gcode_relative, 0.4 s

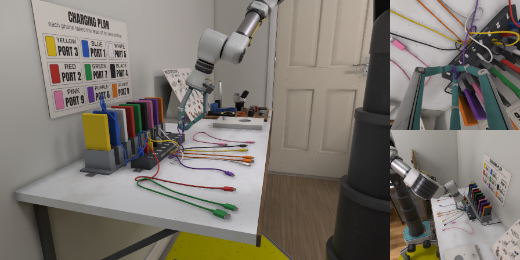R 523 -251 77, 38 -1 -93, 90 24 36, 1, tips 0 -12 199, 4 3 200, -2 2 201. Base. Camera 214 562 286, 30 -92 -25, -95 -30 -2

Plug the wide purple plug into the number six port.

G91 G1 X8.9 Y7.6 Z8.1 A0.6 B3.5 C15.7 S55.2
M100 (thumb) 0.0 4.4 -3.3
M100 (index) -3.9 -2.0 -5.0
M100 (middle) 4.2 -2.6 -5.0
